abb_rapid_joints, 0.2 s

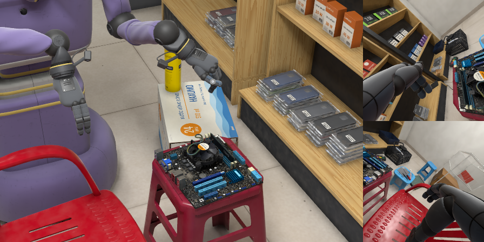R joints 91 3 -102 87 -143 78 -84, 570 54 656, -1 0 -100, 100 0 -1, 83, tips 17 -11 104, 26 92 107, 7 92 107. L joints 20 7 12 111 -26 -74 28, 543 450 640, 8 28 -96, -72 -65 -25, 0, tips 44 -85 67, 26 -41 107, 7 -41 107. Torso joints 150. Camera 1852 -184 1602, -74 31 -60, 38 92 0
T_ROB_R: MoveAbsJ [91.1,2.7,-102.0,86.7,-142.7,77.8,-84.0], vmax, fine, tool0;
T_ROB_R: g_MoveTo 82.6;
T_ROB_R: Set_thumb [16.7,-10.7,104.2];
T_ROB_R: Set_index [26.3,91.7,106.6];
T_ROB_R: Set_middle [7.2,91.8,106.6];
T_ROB_L: MoveAbsJ [20.0,7.2,12.1,110.8,-26.1,-74.3,27.9], vmax, fine, tool0;
T_ROB_L: g_MoveTo 0.0;
T_ROB_L: Set_thumb [44.1,-84.6,66.8];
T_ROB_L: Set_index [26.3,-40.7,106.7];
T_ROB_L: Set_middle [7.2,-40.7,106.7];
Set_torso [150.4];

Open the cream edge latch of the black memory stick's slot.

T_ROB_R: MoveAbsJ [93.4,3.0,-102.4,89.4,-142.5,79.4,-82.3], vmax, fine, tool0;
T_ROB_L: MoveAbsJ [20.3,6.2,13.2,113.6,-25.9,-75.0,26.3], vmax, fine, tool0;
T_ROB_L: g_MoveTo 0.5;
T_ROB_L: Set_thumb [43.8,-84.7,66.7];
T_ROB_L: Set_index [26.3,-41.3,107.2];
T_ROB_L: Set_middle [7.2,-41.3,107.2];
Set_torso [126.9];
